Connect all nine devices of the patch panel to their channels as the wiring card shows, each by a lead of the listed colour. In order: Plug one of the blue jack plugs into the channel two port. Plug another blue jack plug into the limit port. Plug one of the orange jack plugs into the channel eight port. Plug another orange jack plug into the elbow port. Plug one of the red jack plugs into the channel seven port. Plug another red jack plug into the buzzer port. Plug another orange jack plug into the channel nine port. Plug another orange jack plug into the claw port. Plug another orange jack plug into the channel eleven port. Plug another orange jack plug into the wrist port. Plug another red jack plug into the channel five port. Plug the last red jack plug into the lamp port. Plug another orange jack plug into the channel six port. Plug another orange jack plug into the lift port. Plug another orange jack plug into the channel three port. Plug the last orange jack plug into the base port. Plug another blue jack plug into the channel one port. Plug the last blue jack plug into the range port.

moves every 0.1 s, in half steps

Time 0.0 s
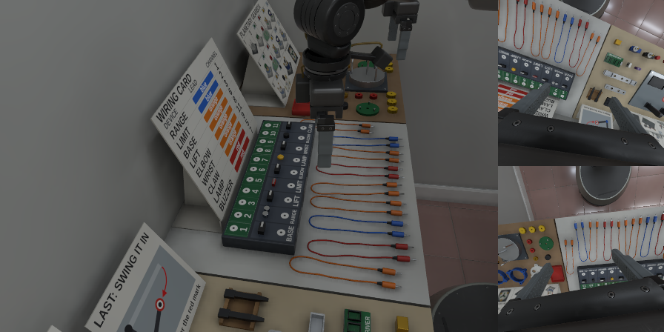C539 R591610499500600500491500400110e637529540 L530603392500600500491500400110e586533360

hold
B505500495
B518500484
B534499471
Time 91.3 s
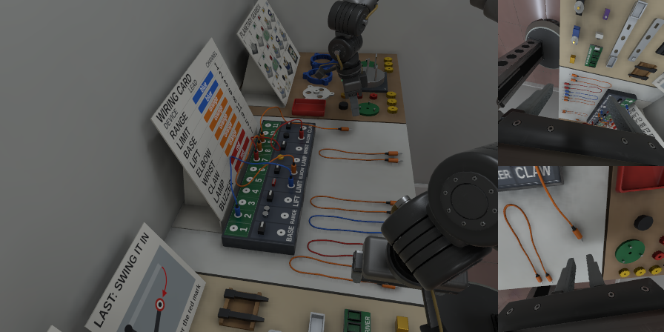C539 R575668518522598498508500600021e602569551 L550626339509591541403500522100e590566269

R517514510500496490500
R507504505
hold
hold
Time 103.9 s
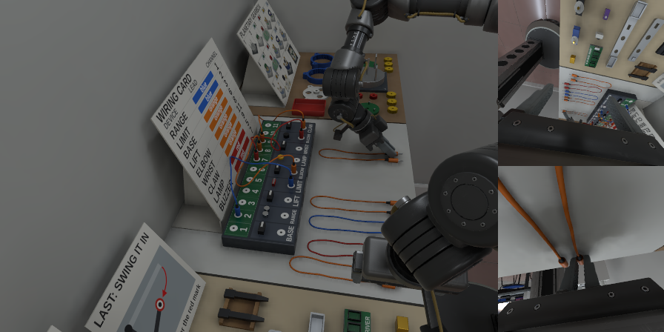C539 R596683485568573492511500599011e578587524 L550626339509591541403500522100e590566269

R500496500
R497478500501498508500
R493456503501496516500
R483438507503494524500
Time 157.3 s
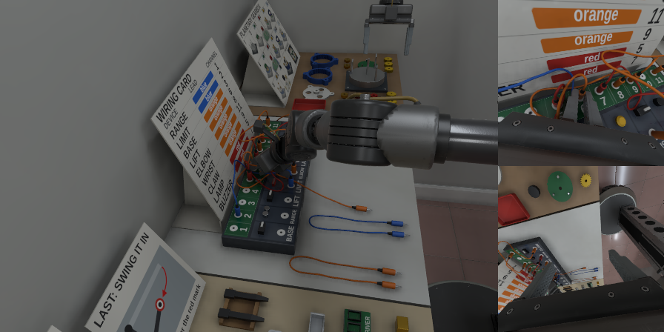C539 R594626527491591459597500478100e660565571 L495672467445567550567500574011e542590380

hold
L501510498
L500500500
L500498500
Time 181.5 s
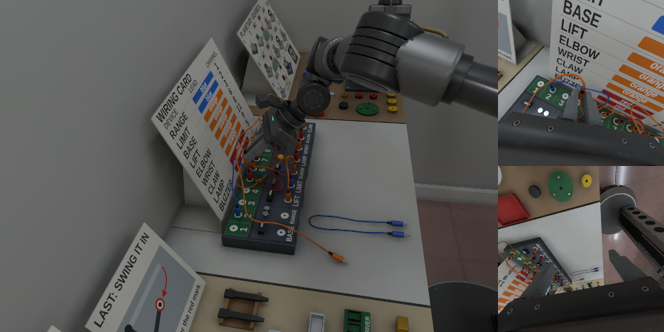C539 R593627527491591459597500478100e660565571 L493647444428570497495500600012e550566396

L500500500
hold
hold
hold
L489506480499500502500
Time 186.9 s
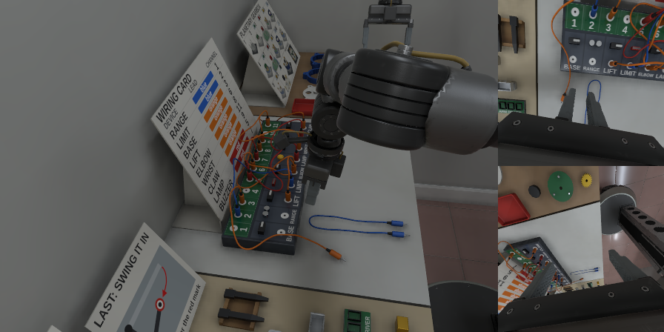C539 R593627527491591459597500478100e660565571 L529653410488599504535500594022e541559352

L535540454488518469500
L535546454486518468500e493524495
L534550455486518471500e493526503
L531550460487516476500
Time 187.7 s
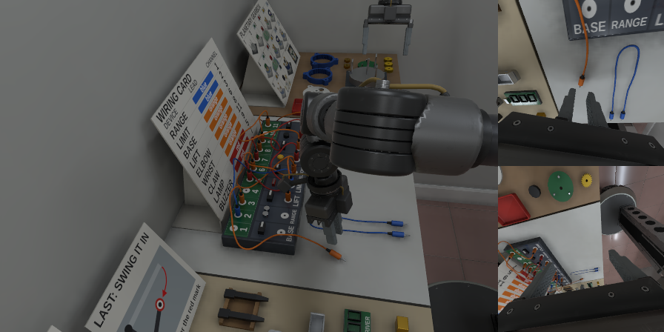C539 R593627527491591459597500478100e660565571 L539669397517598489551500586022e539569352

hold
L501500498
hold
hold
L500510500497500493500
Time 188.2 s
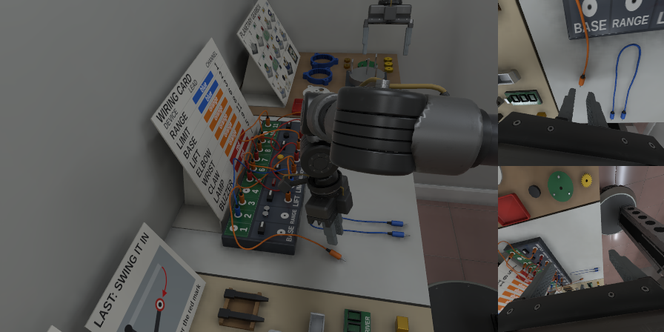C539 R593627527491591459597500478100e660565571 L540669396518598489552500586022e539569352

L500522500494498488500
L501532498490496483500
L501534498488496482500
L501536498490498483500
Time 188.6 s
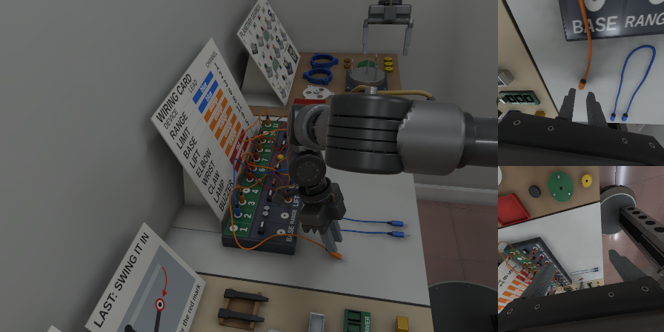C539 R593627527491591459597500478100e660565571 L540676396530594483550500587022e538575359

L501532498492498487500
L501528498496498492500
L500526500
L498516499
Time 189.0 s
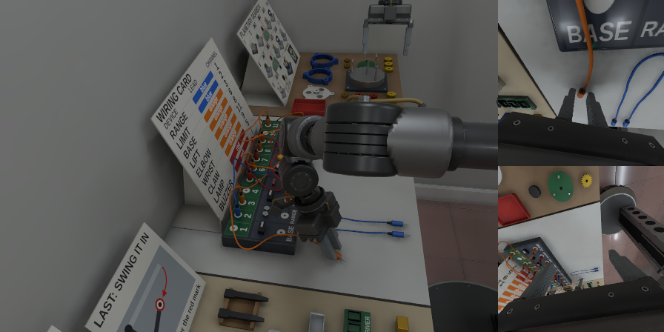C539 R593627527491591459597500478100e660565571 L540682396535591480549500587022e538581364

L500506500
hold
hold
L501500498500500500478
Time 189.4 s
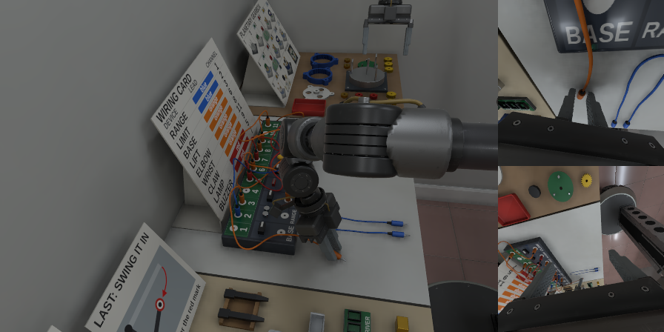C539 R593627527491591459597500478100e660565571 L540682396535592480549500587022e538582364

hold
hold
hold
L500496500
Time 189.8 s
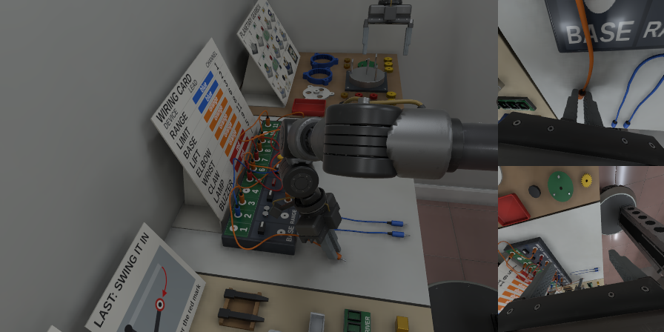C539 R593627527491591459597500478100e660565571 L540682396535592480549500587012e538582364

L499474502503498507500
L495452504506496512500
L490440507512494521500
L486440512515492528500
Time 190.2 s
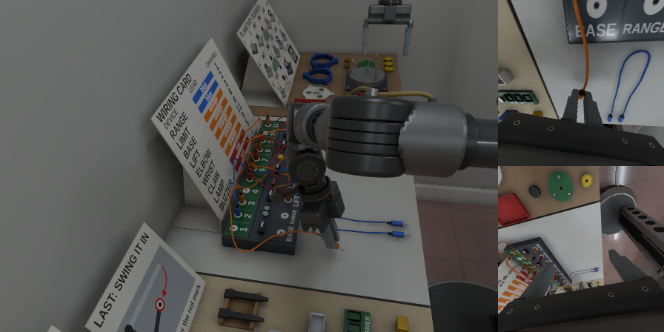C539 R593627527491591459597500478100e660565571 L538672397525596487546500589012e538575357

L481450521517492532500
L475462524517492532500e506464467
L474468526516492533500e506470475
L474470526517490534500e506474477
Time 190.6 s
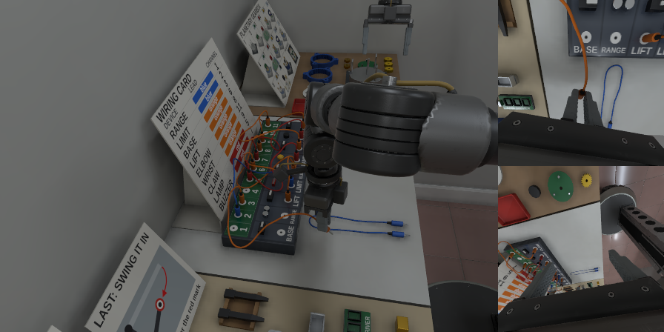C539 R593627527491591459597500478100e660565571 L533664402501600499540500591012e539567349

L475474524516490536500
L475478521515490535500
L474482523515492535500
L474484523513492536500
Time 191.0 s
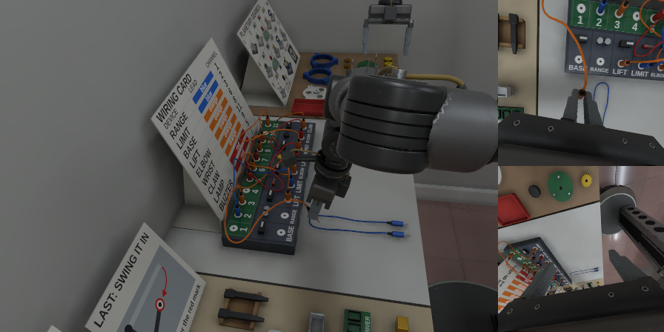C539 R593627527491591459597500478100e660565571 L528659407475596509534500594012e540564347

L474486523513492536500
L475488521512490535500
L475490521511490537500
L475490521511490537500
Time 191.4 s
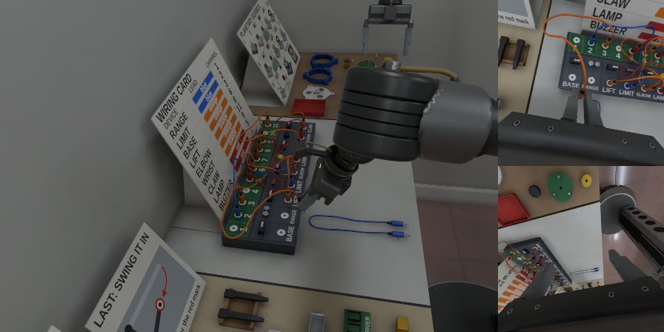C539 R593626527491591459597500478100e660565571 L522657412450585514527500596012e540564353

L476490520509492536500
L478492517508492533500e505502565
L484494513506494526500
L489494509504496518500
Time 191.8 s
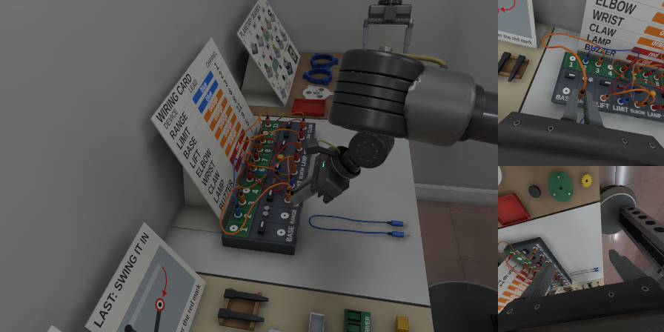C539 R593627527491591459597500478100e660565571 L518655415432572516523500597012e541564364

L494498505502498511500
hold
hold
hold
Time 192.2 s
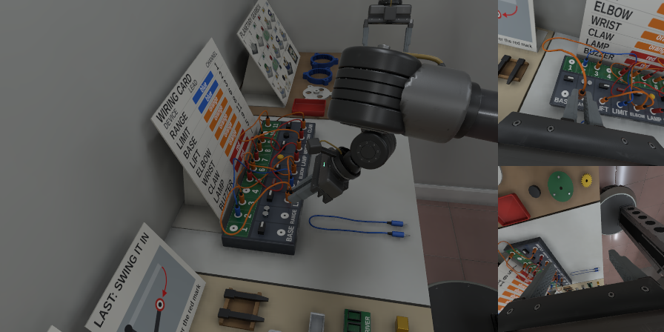C539 R593627527491591459597500478100e660565571 L518655416430570516522500598012e541565368

hold
hold
L486506482
L470516466
L466534461
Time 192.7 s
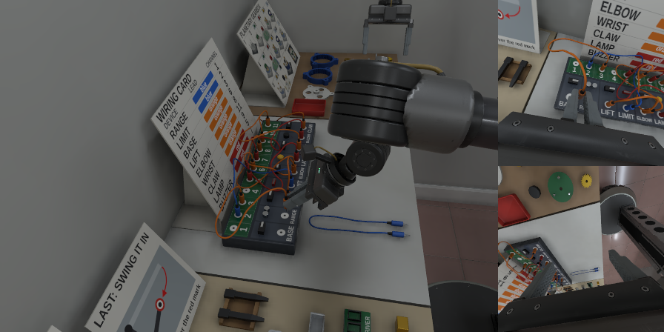C539 R593627527491591459597500478100e660565571 L514657412430570515522500598012e540567362

L472546468502500501500
L484548481
L495542494
L502530501
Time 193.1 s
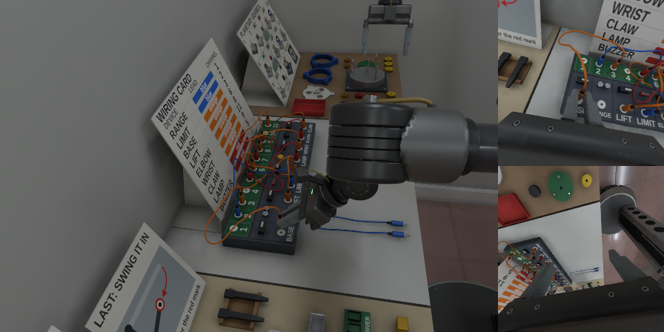C539 R593627527491591459597500478100e660565571 L511667408430569516522500598012e538576355

L502518501
L500512500
L501516498e496522495
L501518498e497526490
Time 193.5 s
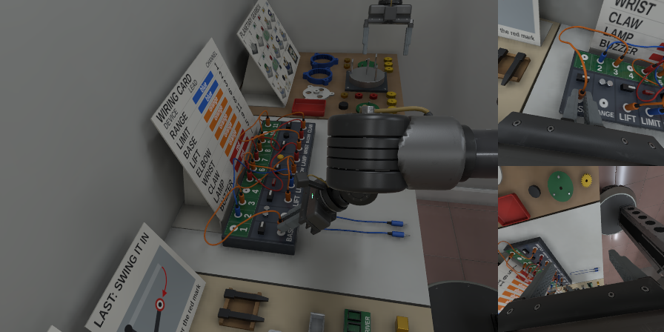C539 R593626527491591459597500478100e660565571 L511670408429569516522500598012e538580355

L501522498e499530487
L501526498e498530489
L501528498
L501526498
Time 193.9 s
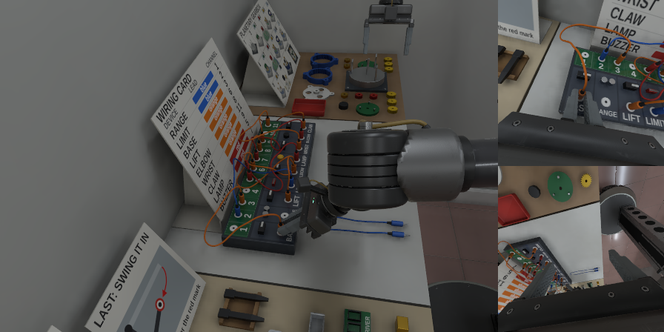C539 R594626527491591459597500478100e660565571 L511672408428567516522500598012e537585353

hold
hold
hold
L500508500
L500500500
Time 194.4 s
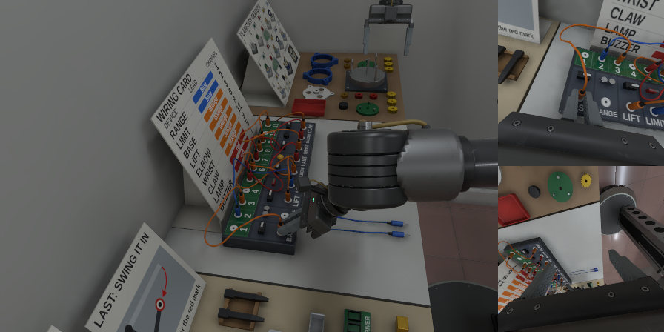C539 R593627527491591459597500478100e660565571 L511672408428568516522500598012e537585353

L500496500
hold
hold
L500502500
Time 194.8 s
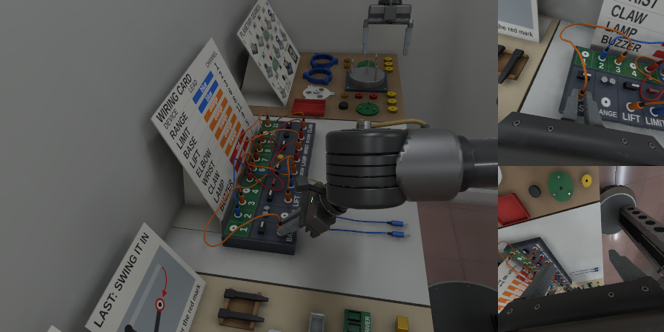C539 R593626527491591459597500478100e660565571 L511672408430569516522500598012e537584353

L500506500500500500513
L500508500
hold
hold
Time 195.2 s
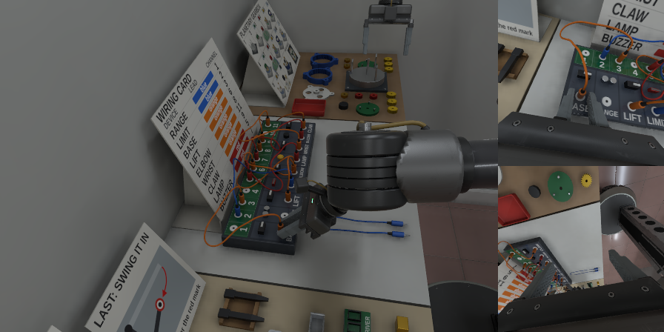C539 R593627527491591459597500478100e660565571 L511673408430569516522500598025e537585353

hold
hold
L504494498
L515474496
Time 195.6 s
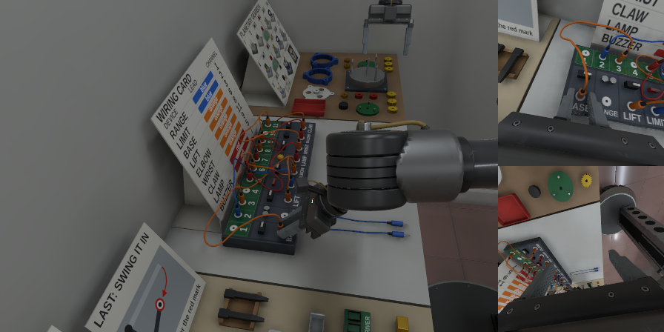C539 R593627527491591459597500478100e660565571 L511672408430569516522500598025e537584353

L529452494
L549436493500500497500e506436536
L563436491497498490500e513408554
L566462493493498478500e515420538
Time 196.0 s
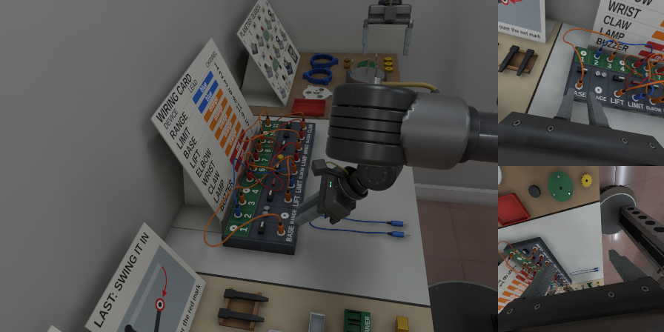C539 R593626527491591459597500478100e660565571 L522660407433573516522499598025e539572359

L564494499490500469500e509456509
L563514501491500461500e503482490
L562516500492500460497e503490490
L565516502492500460500
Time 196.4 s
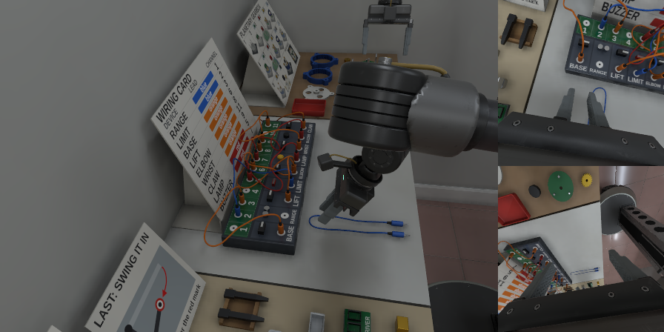C539 R593626527491591459597500478100e660565571 L535662407455588510522500598025e540565359

L567516503489500460500
L567514503489500460500
L565514502492500460500
L565514502492500460500
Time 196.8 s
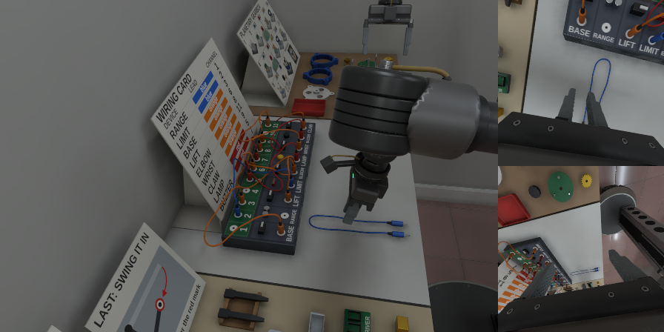C539 R593627527491591459597500478100e660565571 L549665408481598504522500598022e540566358

L565512502492500460500
L564510503491500461500
L564510503491500461500
L564510503491502461500
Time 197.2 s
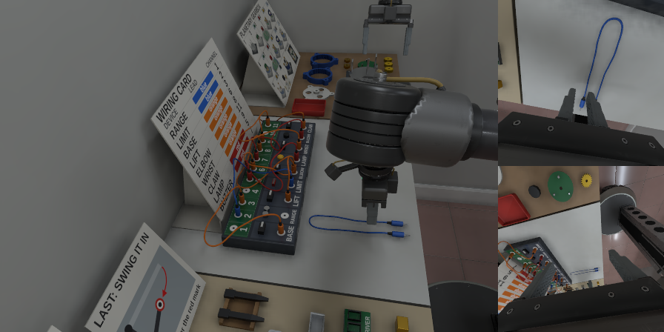C539 R593627527491591459597500478100e660565571 L563668408509600497522501598022e539570359

L565510502492500463500e497524508
L562508502492500463500e497522510
L555506502493500465500e497528508
L543504501494500474500
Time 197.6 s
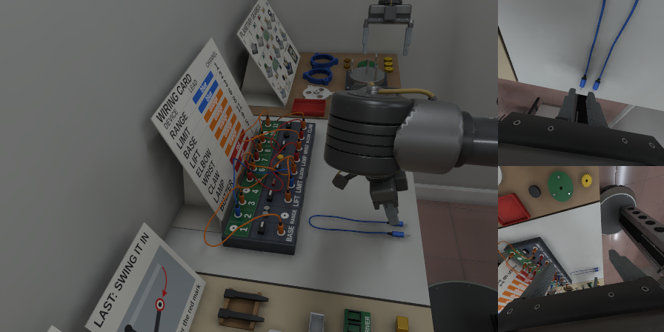C539 R593627527491591459597500478100e660565571 L575669409534594492522500597022e538576361

L532504500497500480500
L517502500498500489500
hold
hold
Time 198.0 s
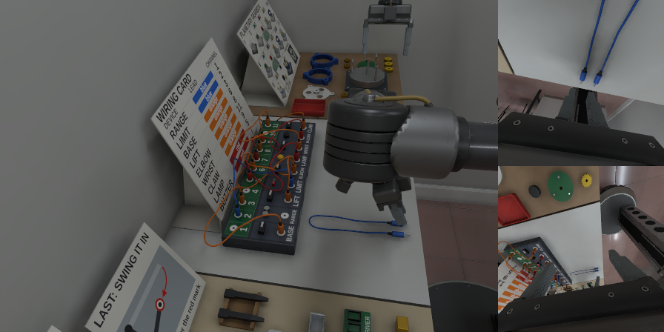C539 R593627527491591459597500478100e660565571 L578670409540591491522500597022e538579361

L502506501497500493500
L503514500496500485500
L503522500495500479500
L503526500496500475500
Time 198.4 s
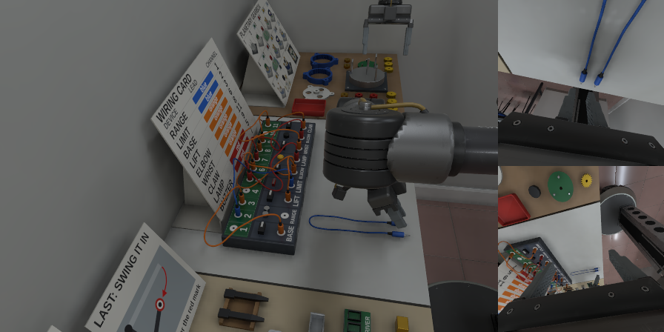C539 R593627527491591459597500478100e660565571 L579673409551586488522500597022e538582362

L503528500495500472500
L503528500492498473500
L503526500493498478500
L503524500497500483500
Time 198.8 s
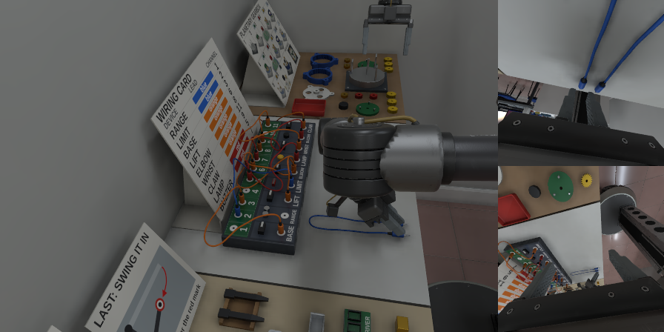C539 R593627527491591459597500478100e660565571 L579679409565574486522500598022e538590366

L503526500498500489500
L501526498
L500516500
hold
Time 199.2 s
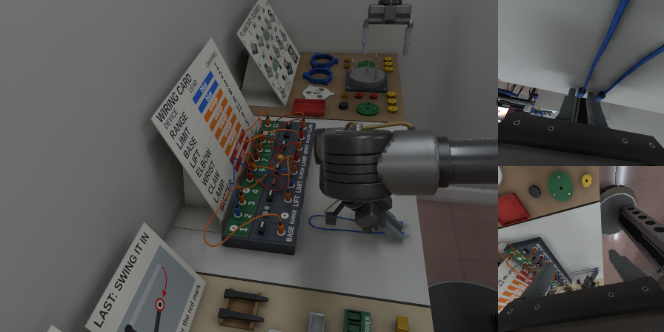C539 R593627527491591459597500478100e660565571 L579683409568572485522500598022e539595368

hold
L501500498500500500478
hold
hold
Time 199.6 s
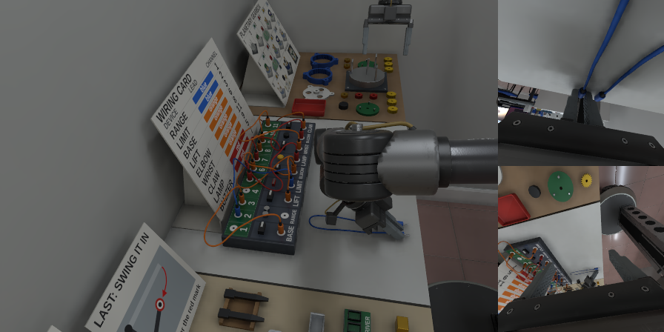C539 R593627527491591459597500478100e660565571 L580683409568572485522500598012e539595368

L500500500
L500496500499502502500
L497478500501504508500
L493454500504506515500
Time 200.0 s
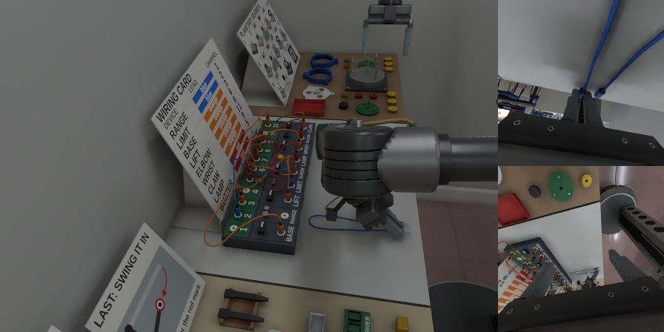C539 R593627527491591459597500478100e660565571 L579680409565574484523500597012e539593368

L480436501507508522500
L467428501508510527500
L450428501510510531500e503408485
L434430503510512534500e508402486
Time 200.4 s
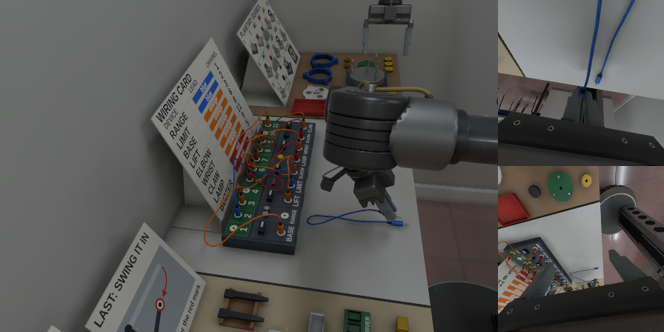C539 R593627527491591459597500478100e660565571 L571665409547587486530500595012e539577364

L424434503512512535500
L422438503512512535500
L423450504513512534500
L423460504513512534500
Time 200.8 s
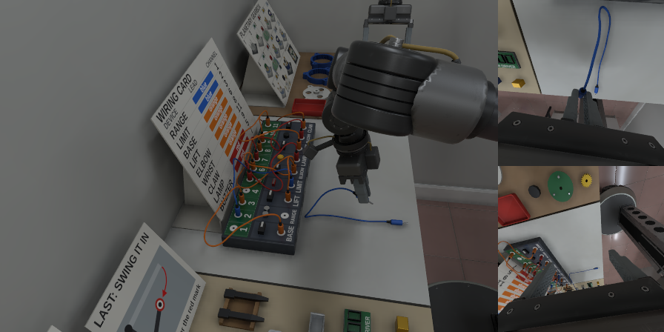C539 R593627527491591459597500478100e660565571 L555653410522597491539500592012e541560361

L423472504516512533500
L425478506516512533500
L424484507516512533500
L424488507517512534500e505482472
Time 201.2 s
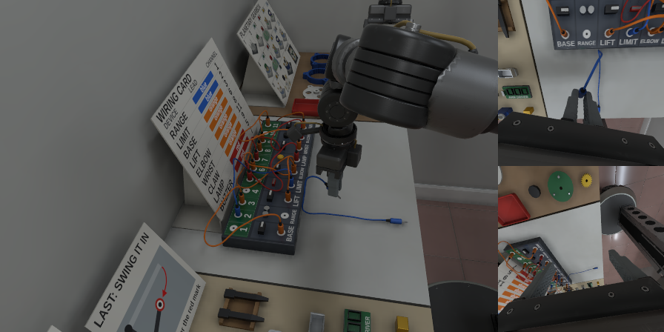C539 R593627527491591459597500478100e660565571 L538649411498600501547500589012e543554356

L424490507518512533500
L424492507520512531500
L425496506520512531500
L427498507521512532500
